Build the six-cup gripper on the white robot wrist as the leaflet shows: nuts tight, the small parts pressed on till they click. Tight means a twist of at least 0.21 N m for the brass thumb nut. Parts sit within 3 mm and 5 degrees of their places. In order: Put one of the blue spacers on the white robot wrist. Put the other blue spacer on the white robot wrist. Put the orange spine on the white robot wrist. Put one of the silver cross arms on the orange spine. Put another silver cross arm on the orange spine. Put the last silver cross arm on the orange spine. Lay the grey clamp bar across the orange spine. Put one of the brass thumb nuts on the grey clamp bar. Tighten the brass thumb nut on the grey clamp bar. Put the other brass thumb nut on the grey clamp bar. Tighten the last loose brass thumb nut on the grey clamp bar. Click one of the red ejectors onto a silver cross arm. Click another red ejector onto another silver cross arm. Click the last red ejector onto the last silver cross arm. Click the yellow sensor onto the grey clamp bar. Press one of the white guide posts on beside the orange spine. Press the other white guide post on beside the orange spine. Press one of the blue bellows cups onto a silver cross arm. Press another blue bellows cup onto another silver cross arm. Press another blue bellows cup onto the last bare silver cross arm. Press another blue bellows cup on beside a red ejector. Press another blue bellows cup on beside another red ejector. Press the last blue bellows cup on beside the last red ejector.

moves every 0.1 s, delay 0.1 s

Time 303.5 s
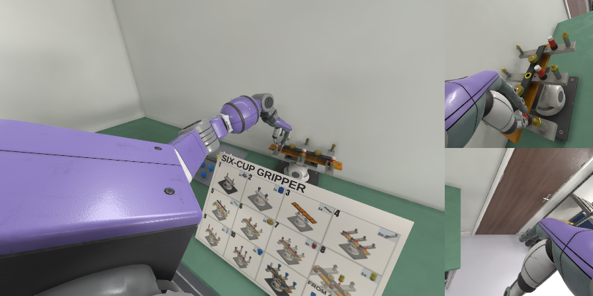C532 R616511163500600500596500529096t515488623i521606624m504606625r487607622e548507116 L565585396502600504403503475006t516463624i524445625m507441626r489457556e484551344 E563532

Lt501479492i498508497m498513494
Lt501476490i498509496m499514493
L500498500t502473489i498510496m500515493
Lt501478492i498508497m500512495
Lt500493498i499503499m499504498
Lt500501500i499499500m499500500
Lt500501500i500499500m499499500
Lt500502500i500498500m500498500
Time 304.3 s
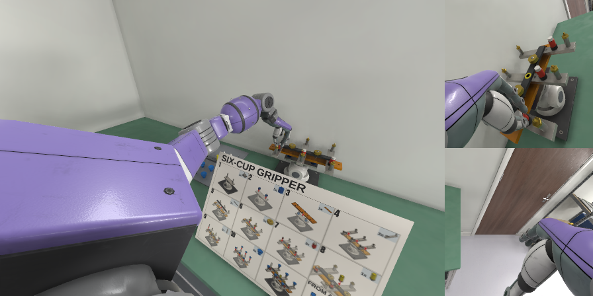C532 R616511163500600500596500529096t515488623i521606624m504606625r487607622e548507116 L565585396503600504403503475008t516465625i524444625m506440626r489457556e485551344 E563532

Lt500502499i500498499m500498499
Lt500506499i500494500m500495499r500501502
Lt500509499i500490500m500492499r500501505
Lm500494500r501503506
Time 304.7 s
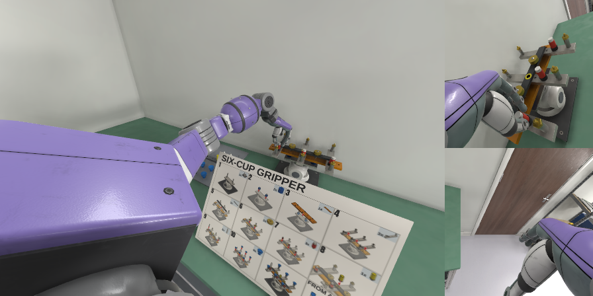C532 R616511163500600500596500529096t515488623i521606624m504606625r487607622e548507116 L565585396503600504403504475014t516468624i524440625m506437625r489457556e485551344 E563532

Lr501502506
L500500500m501500500r500501505
L500496500
L500490500t500500501r500500502e500493501
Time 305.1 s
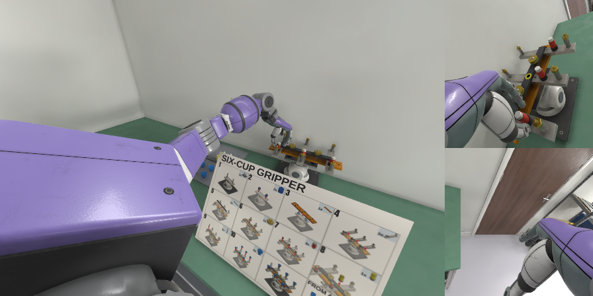C532 R616511163500600500596500529096t515488623i521606624m504606625r487607622e548507116 L565585396503600504403503475029t515475624i524432625m506431625r490460564e485551344 E563532

L500485500e501490502
L500483499
L500486499i500499501
L501488500
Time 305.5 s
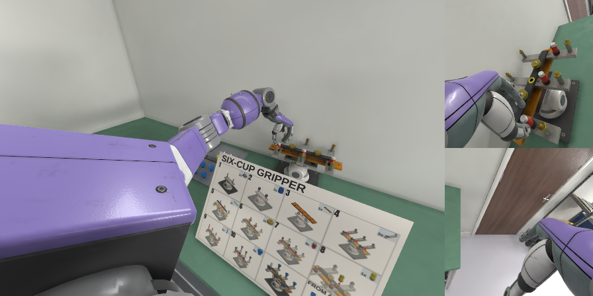C532 R616511163500600500596500529096t515488623i521606624m504606625r487607622e548507116 L566580396503600504403503475029t515475625i524432625m507431625r490460566e485548344 E563532

L500493500
hold
L500500500
hold
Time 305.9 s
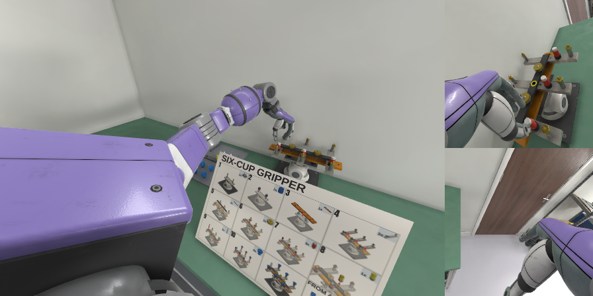C532 R616511163500600500596500529096t515488623i521606624m504606625r487607622e548507116 L566576396503600504403503475029t515475625i524431626m507431625r490460566e485547345 E563532

hold
Le498495501
Le496490502
Le494488502
Le495488502
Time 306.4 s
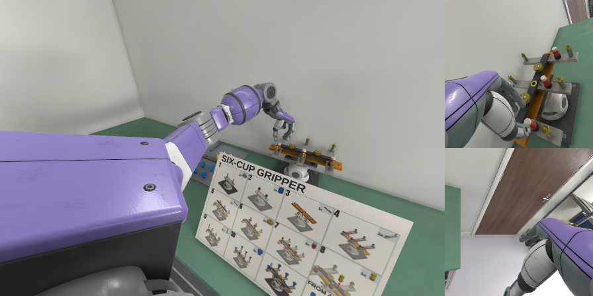C532 R616511163500600500596500529096t515488623i521606624m504606625r487607622e548507116 L566577396502600504403503475029t515475625i524431626m507431625r490460566e485545345 E563532

Le495489501
Le496489501
L500500500e497488501
Le497490500
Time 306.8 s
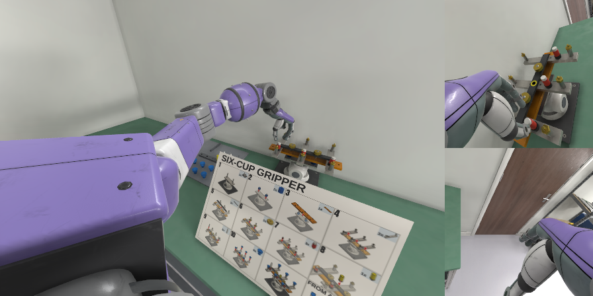C532 R616511163500600500596500529096t515488623i521606624m504606625r487607622e548507116 L566576395502600504403503475029t515475625i524431626m507431625r490460566e483540345 E563532

hold
hold
hold
L495492501500499500500t500503499i500498499m500497500
L489485503500498500500
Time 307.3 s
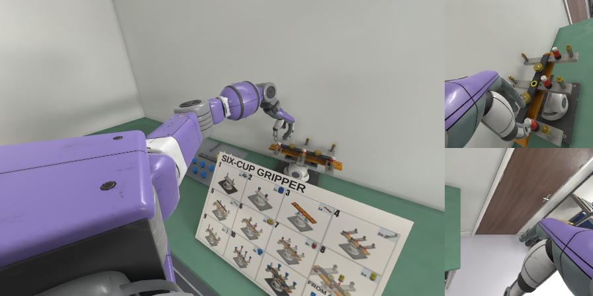C532 R616511163500600500596500529096t515488623i521606624m504606625r487607622e548507116 L566576395503600504403504475029t515475625i524431626m507431625r490460566e482537346 E563532

L476489507500496500500t500502500i500498500
L466501510499494500500
L459512513499493500500
L459517513499493500500
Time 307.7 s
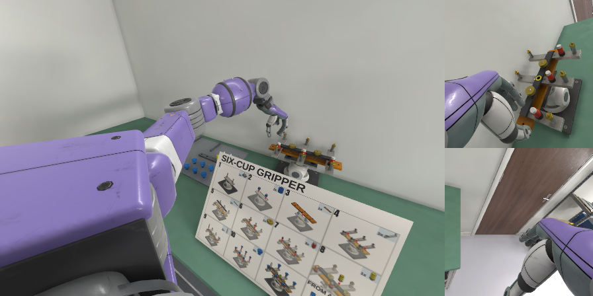C532 R616511163500600500596500529096t515488623i521606624m504606625r487607622e548507116 L557573398502600504405503470035t515478624i524429625m507428625r490460566e475537346 E563532

L459521513499493500500
L460521513500493500500
L458523514500492500500
L458524514499492500500
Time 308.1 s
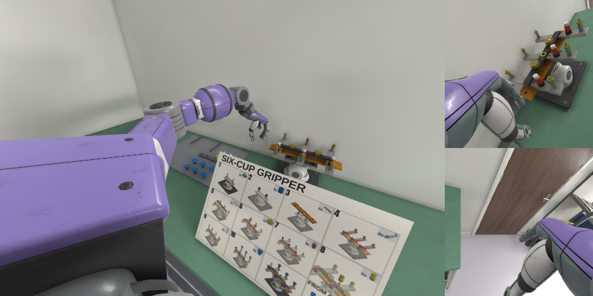C532 R616511163500600500596500529096t515488623i521606624m504606625r487607622e548507116 L539581404502600503408503460034t515478625i524429625m507428625r490460566e461538345 E563532

L456525514499492500500
L457524513499492500500
L456525513499492500500
L458525513500492500500
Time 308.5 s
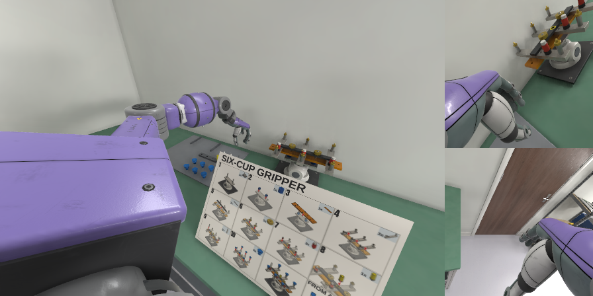C532 R616511163500600500596500529096t515488623i521606624m504606625r487607622e548507116 L522591409502600503414503449034t515478625i524429625m507428625r490460566e450539342 E563532

L462522513500493500500
L464520512500493500500
L468517510500494500500
L474515507500496500500
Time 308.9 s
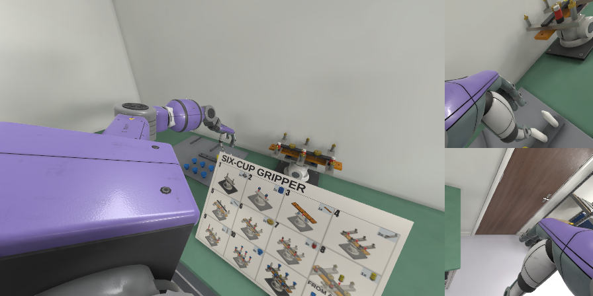C532 R616511163500600500596500529096t515488623i521606624m504606625r487607622e548507116 L505601415502600502420503440034t515478625i524429625m507428625r490460566e445538340 E563532

L479512506499496500500
L485509504
L492505502500499500500
L497502501
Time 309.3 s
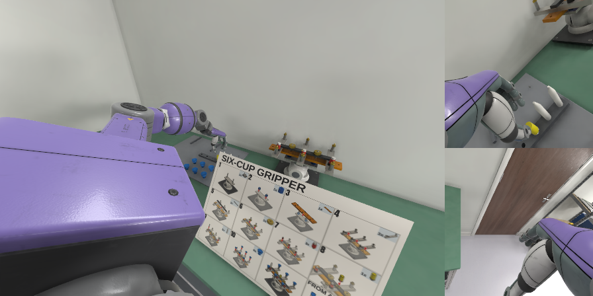C532 R616511163500600500596500529096t515488623i521606624m504606625r487607622e548507116 L496606417502600502423503436034t515478625i524429625m507428625r490460566e443538340 E563532

hold
hold
L499506500
L498512500500499500500
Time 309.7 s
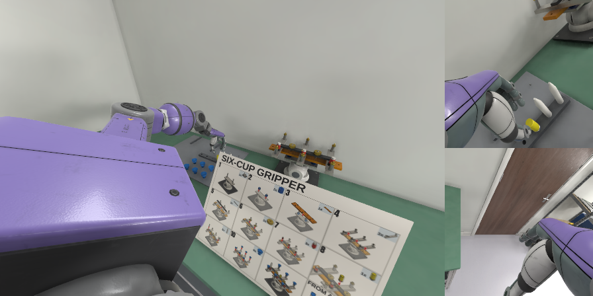C532 R616511163500600500596500529096t515488623i521606624m504606625r487607622e548507116 L495606417502600502423503436034t515478625i524429625m507428625r490460566e443538340 E563532

L498516500
L499516500
L499516500
L500514501
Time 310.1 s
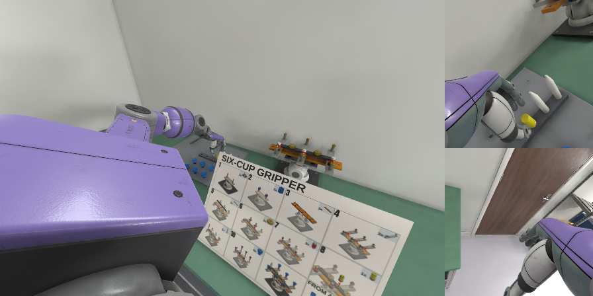C532 R616511163500600500596500529096t515488623i521606624m504606625r487607622e548507116 L495612417502600502424503435034t515478625i524429625m507428625r490460566e444539340 E563532

L500511501
L500508500
L500504500
hold
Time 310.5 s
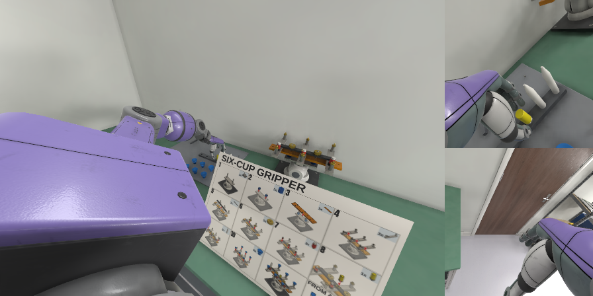C532 R616511163500600500596500529096t515488623i521606624m504606625r487607622e548507116 L495617418502600502424503435034t515478625i524429625m507428625r490460566e446541341 E563532

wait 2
Lt500494500i500506500m500505500
L500500499
Lt500494500i500506500m500505500
Lt500495500i500506500m500505500
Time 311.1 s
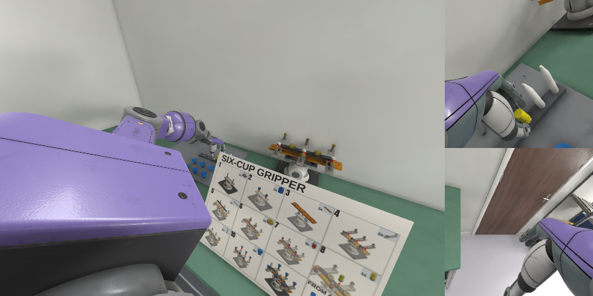C532 R616511163500600500596500529096t515488623i521606624m504606625r487607622e548507116 L495617417502600502424503435026t515474625i524433626m507432625r490460566e446541341 E563532

Lt500496500i500506500m500505500
Lt500496500i499506500m500505500
Lt500495500i499506500m500505500
Lt499495500i500506500m500505500
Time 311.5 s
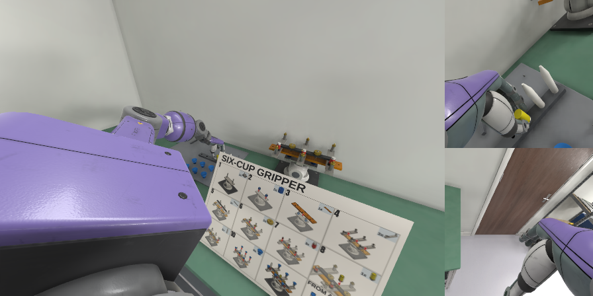C532 R616511163500600500596500529096t515488623i521606624m504606625r487607622e548507116 L495617417502600502424503435014t516468625i524440626m507438625r490460566e446541341 E563532

Lt499500500i500501500m500503500
Lt500493497i499504498m499503498
Lt501486495i498506497m499505497r500500497
hold
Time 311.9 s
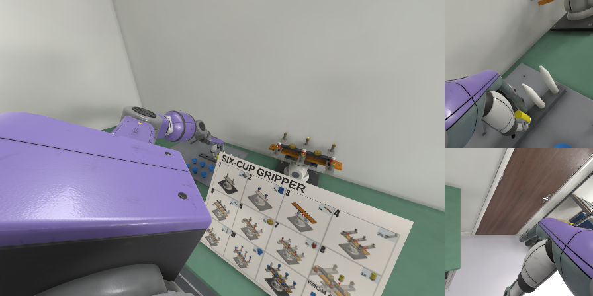C532 R616511163500600500596500529096t515488623i521606624m504606625r487607622e548507116 L495617417502600502424503435011t515468625i524443626m506441626r490460566e446541341 E563532

L500497500i499506498r500500497
L500492500r500500497
L500485500
L500481500r500500497
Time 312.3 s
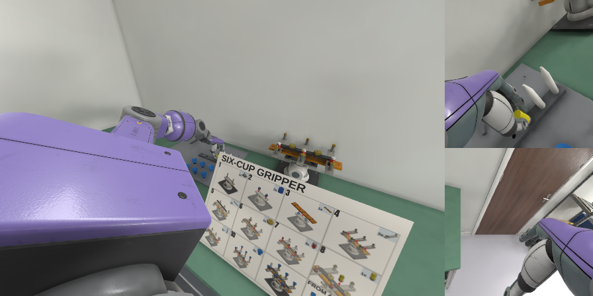C532 R616511163500600500596500529096t515488623i521606624m504606625r487607622e548507116 L495616417502600502424503435009t515466624i524443625m506441625r490460562e446541341 E563532

L501481500
L501485500t502489497r500499497
L501489500
L500495500
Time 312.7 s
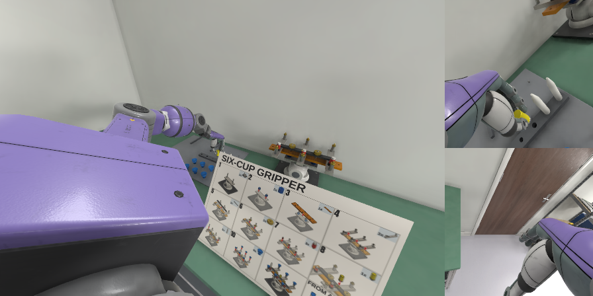C532 R616511163500600500596500529096t515488623i521606624m504606625r487607622e548507116 L495609417502600502424503435009t515466624i524443625m506441625r490460558e443538340 E563532

Lr500499499
hold
Lt501488496i498507497m500506497r500499499
L501494500t501487496r500499499
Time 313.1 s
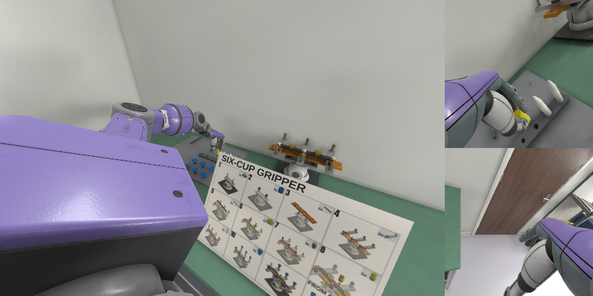C532 R616511163500600500596500529096t515488623i521606624m504606625r487607622e548507116 L495607417502600502424503435009t515466624i524443626m506441625r490458557e443538339 E563532

L504484500
L513477501
L525478501500500501500t501486496i499508498
L537482502t501486495
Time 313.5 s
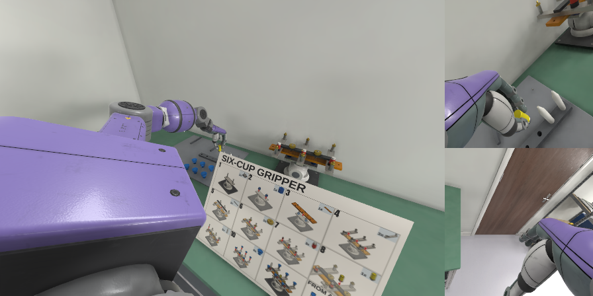C532 R616511163500600500596500529096t515488623i521606624m504606625r487607622e548507116 L498601418502600502424503435009t515466624i523443625m506441625r490457556e443537339 E563532

L546484503i499508497
L551485504500499500500
L553486503500499501500m500507497
L555486500500499501500
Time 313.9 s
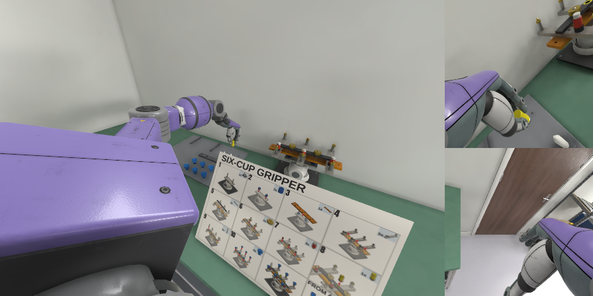C532 R616511163500600500596500529096t515488623i521606624m504606625r487607622e548507116 L518594419501600502424502435008t515465624i524444625m506441625r490457556e453540343 E563532

L553486497t502485495i498508497e539499506
L552484492500499500500t502484495m499508497e536496504
L550482487500499501500
L548484482500499501500
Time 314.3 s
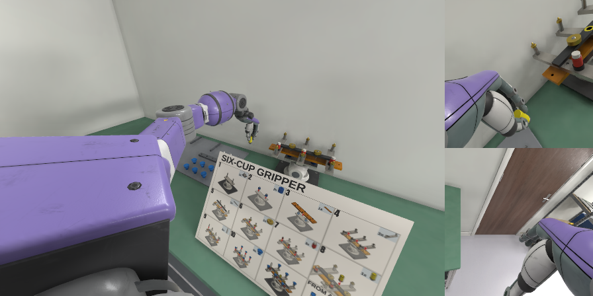C532 R616511163500600500596500529096t515488623i521606624m504606625r487607622e547507116 L539588417500600501425501434008t515465624i524444625m506441625r490457556e470541346 E563532

L549484478
L549484477500499500500
L549483477
L548483476500499501500
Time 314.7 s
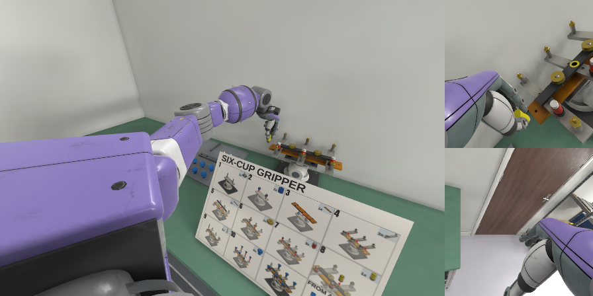C532 R616511163500600500596500529096t515488623i521606624m504606625r487607622e548507116 L560581408500600501426500433008t515465624i524444625m505441625r490457556e482539346 E563532

L548483475
L545484477
L542486479500499500500
L539489482
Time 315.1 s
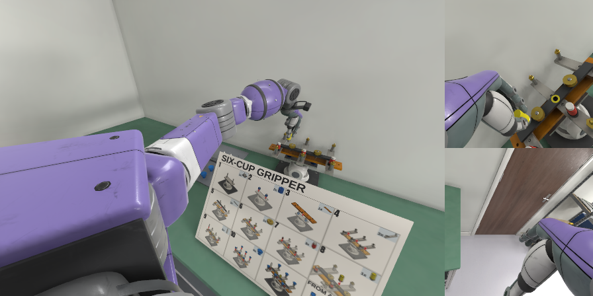C532 R616511163500600500596500529096t515488623i521606624m504606625r487607622e548507116 L579574398499600501427500432007t515465624i524444625m505441625r490457556e497537343 E563532

L535495484
L527505487
L517517492e514503493
L509522496
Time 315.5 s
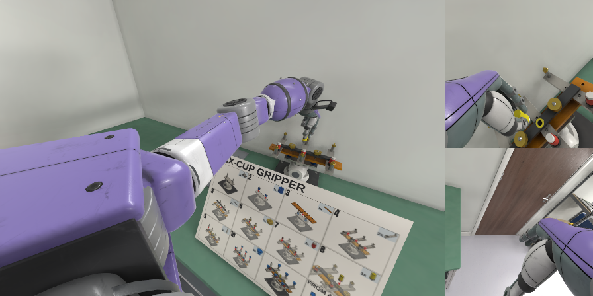C532 R616511163500600500596500529096t515488623i521606624m504606625r487607622e547507116 L592574392499600500427499432007t515465624i524444625m505441625r490457556e511535337 E563532

L503516499
L500510500
L500505500
L500504500
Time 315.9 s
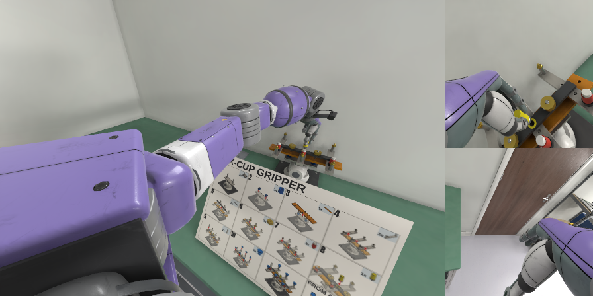C532 R616511163500600500596500529096t515488623i521606624m504606625r487607622e548507116 L594580391499600501427500432007t515465624i524444625m505441625r490457556e512537336 E563532

hold
L500500500500499501500
hold
L500500500500500500500
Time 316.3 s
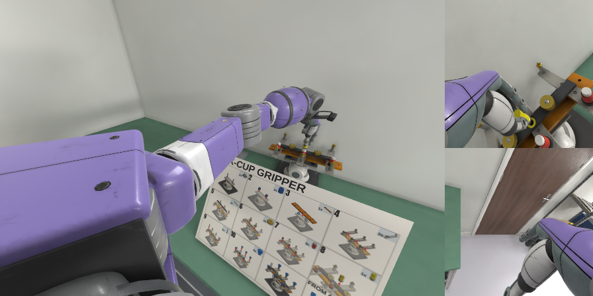C532 R616511163500600500596500529096t515488623i521606624m504606625r487607622e548507116 L594581391498600501428499431007t515465624i524444625m505441625r490457556e513537336 E563532

L499501500
L499502499
L499503498
L500504499
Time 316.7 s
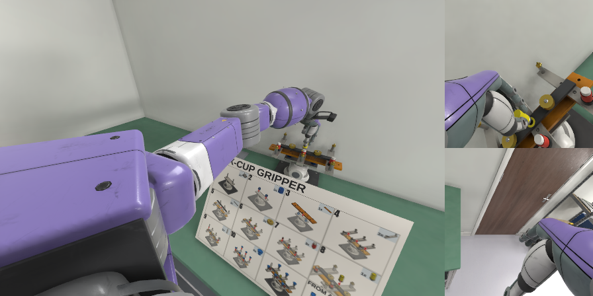C532 R616511163500600500596500529096t515488623i521606624m504606625r487607622e548507116 L593581391498600501427499431007t515465624i524444625m505441625r490457556e512538336 E563532

L500504499
L501504500t501485495i497509497m501509496
L500504500
L500503500
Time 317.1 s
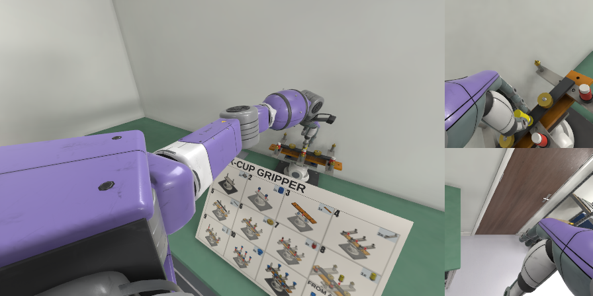C532 R616511163500600500596500529096t515488623i521606624m504606625r487607622e548507116 L593583391498600501427499431008t515465624i523444625m506441625r490457556e512538336 E563532

L500502500
hold
hold
hold
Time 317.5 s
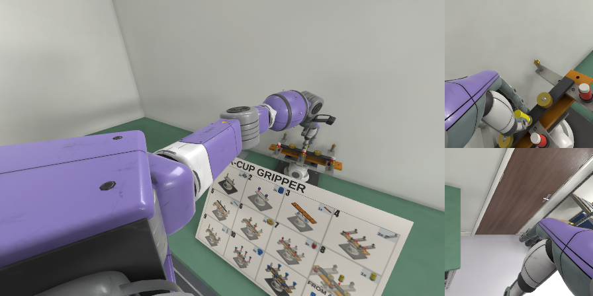C532 R616511163500600500596500529096t515488623i521606624m504606625r487607622e548507116 L593583391498600501427499431008t515465624i523444625m507441625r490457556e512539336 E563532

L500502500t502477490i498512495m499512494
L500504499t502474489i498513494m499513493
L500506499i497514494
L499506500
L499506500t503474489
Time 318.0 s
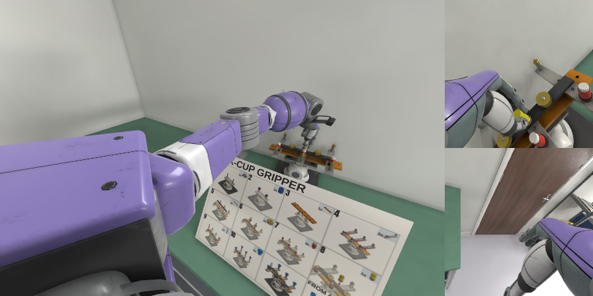C532 R616511163500600500596500529096t515488623i521606624m504606625r487607622e548507116 L594584391499600501427500431007t515464624i524445625m507440625r490457556e512539336 E563532

L499507500m498514493
hold
L498507500
L498507500
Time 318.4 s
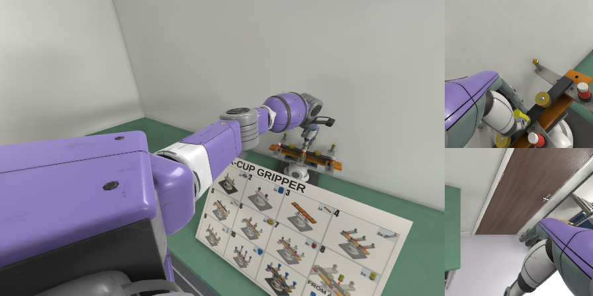C532 R616511163500600500596500529096t515488623i521606624m504606625r487607622e548507116 L594585391499600501427500431007t514464624i523445625m505440624r490457556e512540337 E563532

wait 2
L498505500
L498502500
L498500501
L498499501t505476490m501515493
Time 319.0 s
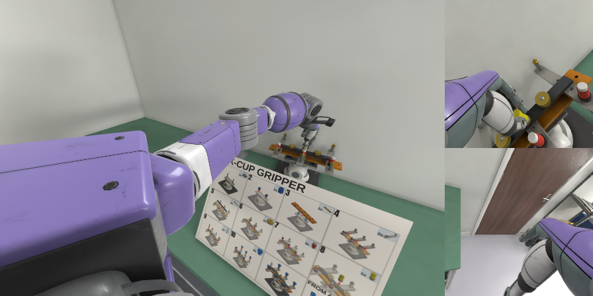C532 R616511163500600500596500529096t515488623i521606624m504606625r487607622e548507116 L594585390499600501427500431007t514464624i523444625m505440625r490457556e511540337 E563532

L498497501
hold
L499497500
hold
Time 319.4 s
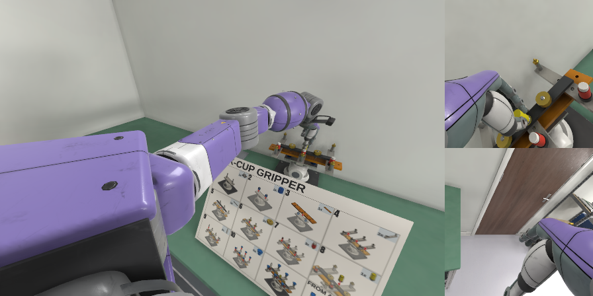C532 R616511163500600500596500529096t515488623i521606624m504606625r487607622e547507116 L593584390498600501427499431007t515464624i523444625m507440625r490457556e511539336 E563532

hold
Lt502487496i499507498m499508497
Lt500499500i500501500m500501500
Lt500501500i500499500m500499500
Lt500502500i499499500m500499500
L499498500i499498499m500498499
Lt500503500i499498499m500498499
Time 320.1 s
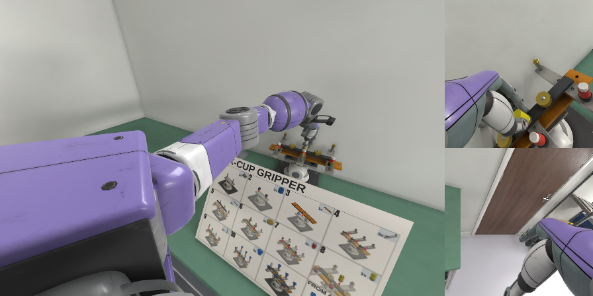C532 R616511163500600500596500529096t515488623i521606624m504606625r487607622e548507116 L593584390498600501427499431012t515466624i524441626m507437626r490457556e512539336 E563532

Lt500508500i500490499m500492499r500501504
Lt500509500i500488499m500492500r500502506
Li500491500m499495500r500502507
Li500498500m499500500r500501505
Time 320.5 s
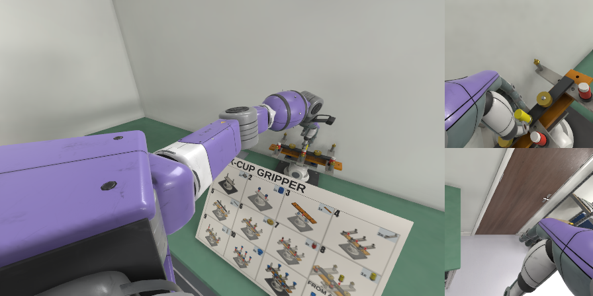C532 R616511163500600500596500529096t515488623i521606624m504606625r487607622e548507116 L593583391498600501427499431027t515473624i523432625m507430625r490459559e511539337 E563532

L499495500r500500504
L498485500
L489479501
L477480504
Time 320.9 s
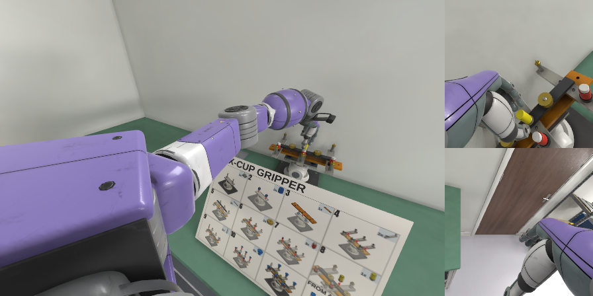C532 R616511163500600500596500529096t515488623i521606624m504606625r487607622e548507116 L593581391498600501427499431031t515476624i523430625m506430625r490459565e511538337 E563532

L464489507
L458498509e453501515
L452504510500500499500e447503514
L446505510500499499500e443503511
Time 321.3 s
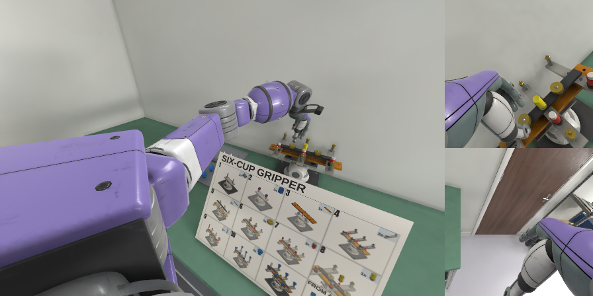C532 R616511163500600500596500529096t515488623i521606624m504606625r487607622e548507116 L580576393498600501427500431031t515476624i523430625m506430625r490459565e496537343 E563532

L444506510e444502506
L443507510
L443507511499500500500
L444506511500500499500
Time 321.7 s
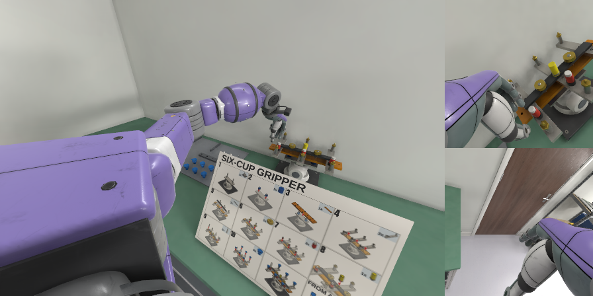C532 R616511163500600500596500529096t515488623i521606624m504606625r487607622e547507116 L554578398500600502428501431031t515476624i523430625m506430625r490459565e468538346 E563532

L445506511
L444506511500499499500
L447506510
L451506510
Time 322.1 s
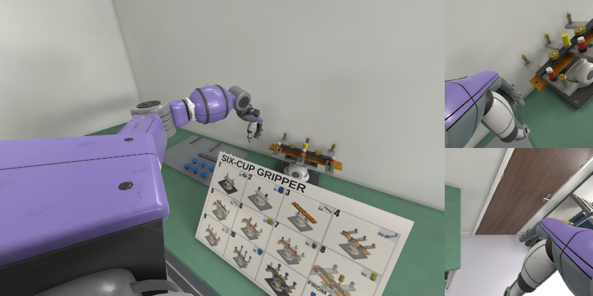C532 R616511163500600500596500529096t515488623i521606624m504606625r487607622e548507116 L534580402501600502428502430031t515476624i523430625m506430625r490459565e453537343 E563532

L456512509
L463521508
L474528505
L486531503500499499500
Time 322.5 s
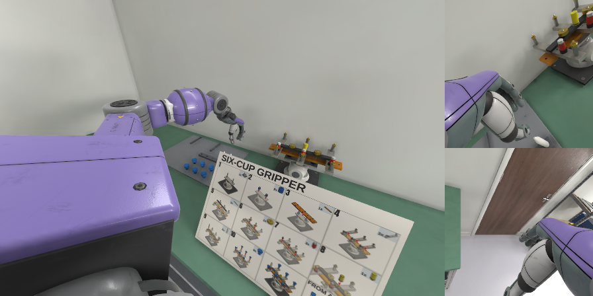C532 R616511163500600500596500529096t515488623i521606624m504606625r487607622e548507116 L516586405501600502429502430031t515476624i523430625m506430625r490459565e441536339 E563532

L495530501
L499524501500500500500
L500516500
hold
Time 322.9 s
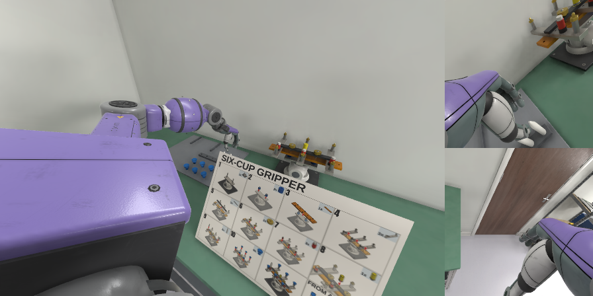C532 R616511163500600500596500529096t515488623i521606624m504606625r487607622e547507116 L512598406502600502429503430031t515476624i523430625m506430625r490459565e441536338 E563532

hold
L500500500
hold
L500504500
L500512500
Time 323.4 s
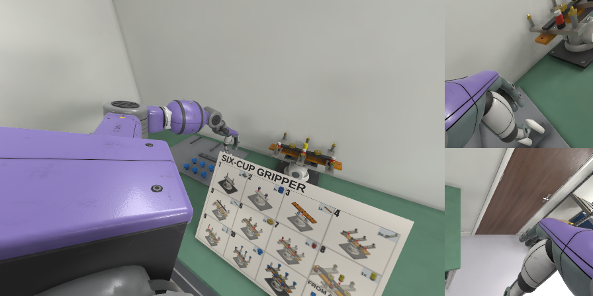C532 R616511163500600500596500529096t515488623i521606624m504606625r487607622e547507116 L512599406502600502429503430031t515476624i523430625m506430625r490459565e441536338 E563532

L499520500
L499524500
L499524500
L500522500
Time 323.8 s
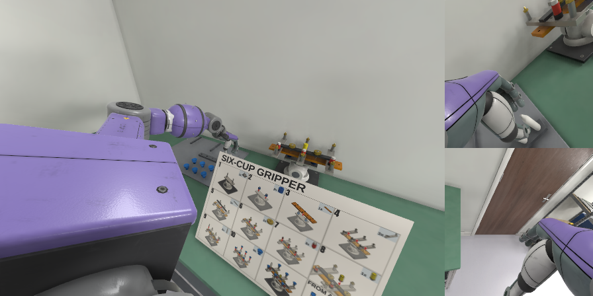C532 R616511163500600500596500529096t515488623i521606624m504606625r487607622e547507116 L511606406502600502429503430031t515476624i523430625m506430625r490459565e442537339 E563532

L500518500
L500514500
L500508501
L500504500
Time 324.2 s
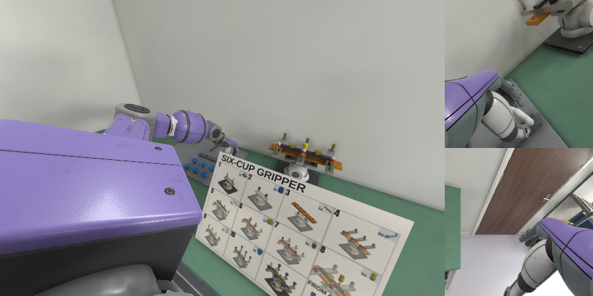C532 R616511163500600500596500529096t515488623i521606624m504606625r487607622e547507116 L511614406502600502429503430031t515476624i523430625m506430625r490459565e444539340 E563532

hold
hold
hold
Lt500496500i500503500m500504500
L500499500
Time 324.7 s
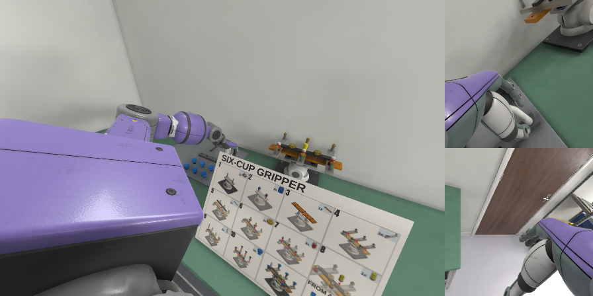C532 R616511163500600500596500529096t515488623i521606624m504606625r487607622e547507116 L511615406502600502429503430031t515476624i523430625m506430625r490459565e444539340 E563532

Lt500496500i500504500m500504500
Lt500496500i500503500m500504500
Li500504500m500504500
Lt500497500i500504500m500504500
